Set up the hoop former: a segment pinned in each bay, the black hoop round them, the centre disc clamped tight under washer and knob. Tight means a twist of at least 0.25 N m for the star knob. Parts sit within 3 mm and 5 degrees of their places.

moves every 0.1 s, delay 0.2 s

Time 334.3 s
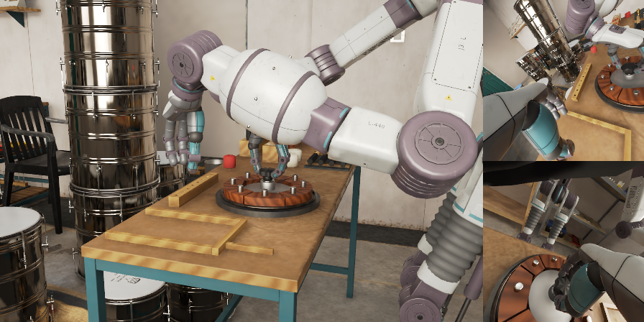C513 R519573558501600500577500436037t521531653i535588654m509589655e570507649 L470554500500600500548500412056t521481653i534404655m509403655e575537431

R499500501499529500500
R499500500500529501500
R499500500500529501500
R499500501499530501500
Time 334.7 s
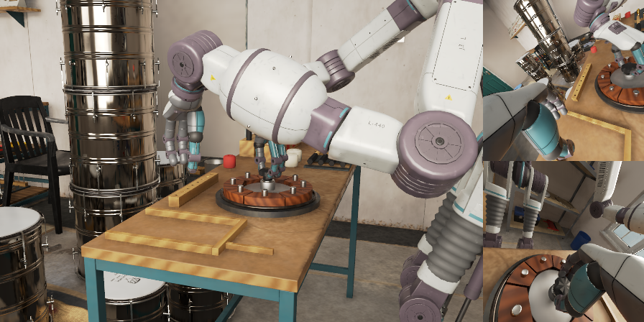C513 R519573558501600500545500411037t522531653i535588654m509589655e580511656 L470554500500600500548500412056t521481653i534404655m509403655e575537431

R499500500499530501500e527507517
R500500500499530501500
R500500500499529500500
R500500500499529500500
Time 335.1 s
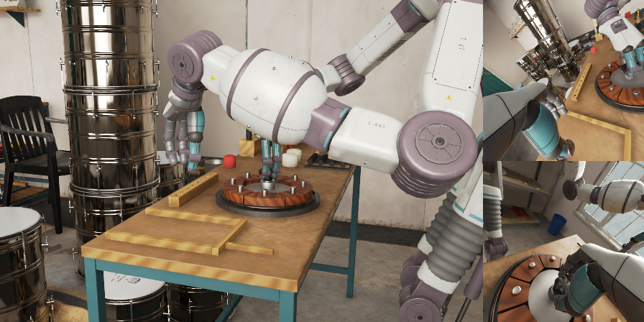C513 R519573558500600501504501400037t522531653i535588654m509588655e591515663 L470554500500600500548500412056t521481653i534404655m509403655e575537431

R499500500500529501500
R500500500500529501500
R500500500500529501500
R499500500500529501500
